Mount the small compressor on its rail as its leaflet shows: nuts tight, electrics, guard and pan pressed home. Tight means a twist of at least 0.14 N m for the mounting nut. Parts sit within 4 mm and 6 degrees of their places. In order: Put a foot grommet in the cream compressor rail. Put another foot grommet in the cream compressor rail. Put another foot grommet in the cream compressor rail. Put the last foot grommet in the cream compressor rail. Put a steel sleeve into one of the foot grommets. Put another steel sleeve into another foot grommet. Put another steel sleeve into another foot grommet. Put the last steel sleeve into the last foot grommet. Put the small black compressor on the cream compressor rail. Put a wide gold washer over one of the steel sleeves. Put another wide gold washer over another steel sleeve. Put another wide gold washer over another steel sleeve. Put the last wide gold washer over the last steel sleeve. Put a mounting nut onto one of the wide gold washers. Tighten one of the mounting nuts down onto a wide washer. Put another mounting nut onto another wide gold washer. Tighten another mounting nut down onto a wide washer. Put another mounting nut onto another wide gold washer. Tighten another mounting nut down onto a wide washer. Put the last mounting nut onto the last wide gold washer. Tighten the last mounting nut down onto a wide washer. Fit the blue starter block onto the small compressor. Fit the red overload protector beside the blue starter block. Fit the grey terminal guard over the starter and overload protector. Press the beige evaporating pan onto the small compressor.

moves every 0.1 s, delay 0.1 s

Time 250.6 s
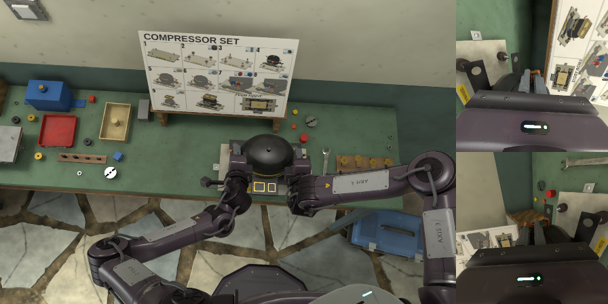C571 R553787350507555583502583445008e605690300 L506787352502555584509417554009e434728262

R501495496500501502500 L501495496499500499500
R501495496499501502500 L501496496
R501496496 L501496496499500499500
R501497496500501502500 L501497496499500499500
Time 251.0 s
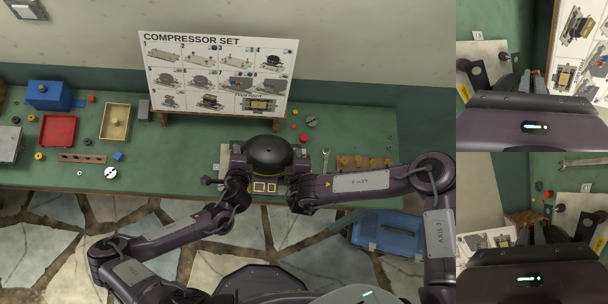C571 R553788350507557582501582443008e605690300 L506788353502557582510418556009e434728262

R501497496500501502500 L501497496
R501497495500500502500 L501492494500500498500
R501497495 L501492494
R502497495 L501494495
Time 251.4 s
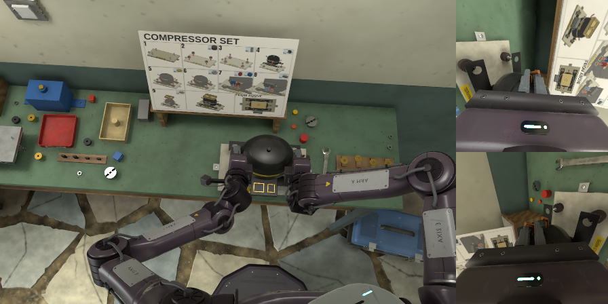C571 R553789350506558581501581442008e605690300 L506789352502558581510419558008e434728262

L501495496
R502497496 L501495496
R502497496 L501495496
R502497495
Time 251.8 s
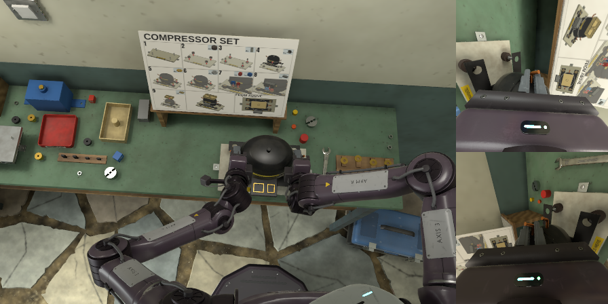C571 R553791350507558581501581442008e605691300 L506790352502558581510419558008e434728262

R502496495 L501494495
hold
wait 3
R501495495 L500493495
R501496494501501501500 L500494495
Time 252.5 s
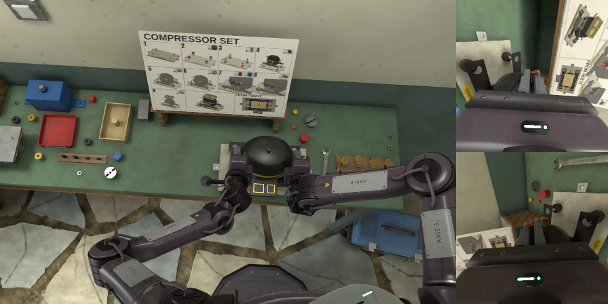C571 R553791350507558581501581442008e604691300 L506790352502558581510419558008e434728261

L500495494
R502496494 L501495494
R502496495 L501495495
R502497495 L501495495
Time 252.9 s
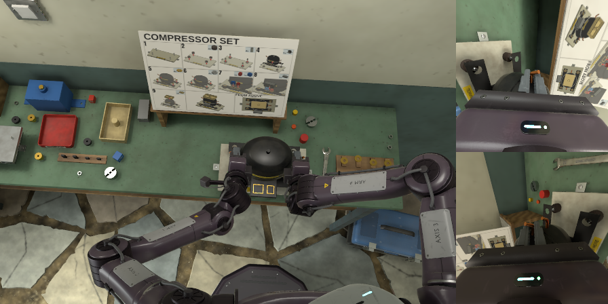C571 R553792349507558581501581442008e604692300 L506791352502558581510419558008e434729261

R502497495 L500495495
R502497495 L500496495
R502497496 L500496496
R502498496 L500496496
